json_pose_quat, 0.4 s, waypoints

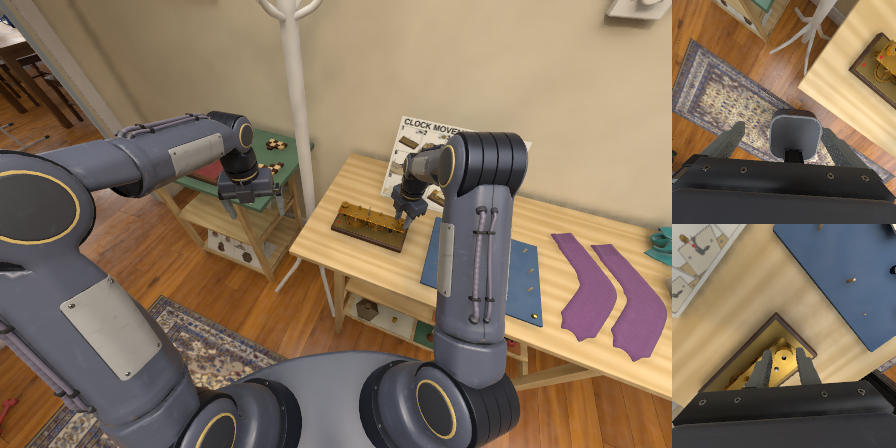R 552 -286 88, 0 0 -100, -93 -36 0, 33. L 496 142 250, 0 0 -100, 0 -100 0, 110. Base. Camera 50 -10 737, 62 -7 -78, -11 -99 0
{"right": {"position": [0.552, -0.286, 0.088], "rotation": [0.001, 0.826, -0.564, -0.001], "gripper": 0.033}, "left": {"position": [0.496, 0.142, 0.250], "rotation": [0.000, -1.000, 0.000, 0.001], "gripper": 0.110}, "base": [0.000, 0.000, 0.000]}

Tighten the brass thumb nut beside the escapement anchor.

{"right": {"position": [0.552, -0.285, 0.088], "rotation": [0.001, 0.990, -0.145, 0.000]}, "left": {"position": [0.496, 0.143, 0.250]}}
